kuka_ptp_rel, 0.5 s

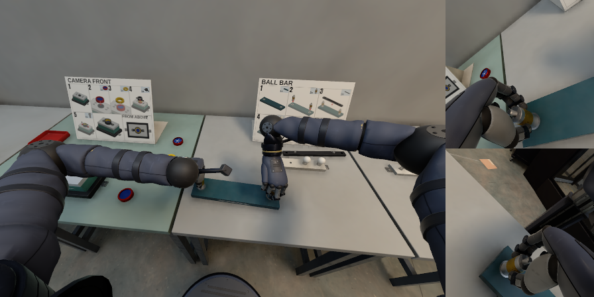R joints 92 23 -108 87 121 -98 -133, 437 -120 63, 0 0 -100, -97 -24 0, 19, tips 15 30 124, 24 63 126, 6 63 125, -10 40 65, -21 39 58. L joints 75 45 -93 133 36 -95 100, 440 140 62, 0 0 -100, -98 -20 0, 21, tips 15 -27 124, 24 -64 125, 7 -63 125, -10 -40 66, -21 -39 59. Torso joints 691. Camera 131 12 555, 70 10 -71, 14 -99 0

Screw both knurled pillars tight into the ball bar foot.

R: PTP_REL {A1 -1.56, A2 6.84, A3 2.08, A4 1.33, A5 5.43, A6 9.82, A7 19.08}
R: GRIP(2.8)
R: SET_thumb({thumb_x 0.5, thumb_y 3.2, thumb_z -2.1})
R: SET_index({index_x -0.5, index_y -2.7, index_z -1.3})
R: SET_middle({middle_x 0.0, middle_y -1.6, middle_z -1.0})
R: SET_ring({ring_x 0.1, ring_y -0.1, ring_z -3.9})
R: SET_little({little_x 0.6, little_y 0.5, little_z -2.5})
L: PTP_REL {A1 1.91, A2 9.33, A3 -1.89, A4 0.55, A5 1.58, A6 22.68, A7 -25.24}
L: GRIP(3.7)
L: SET_thumb({thumb_x 1.7, thumb_y -16.6, thumb_z -7.0})
L: SET_index({index_x -1.3, index_y 9.0, index_z -3.1})
L: SET_middle({middle_x -0.3, middle_y 8.7, middle_z -3.9})
L: SET_ring({ring_x 0.2, ring_y 0.0, ring_z -5.3})
L: SET_little({little_x 0.5, little_y -0.7, little_z -3.4})
SET_torso({t1 0.9})
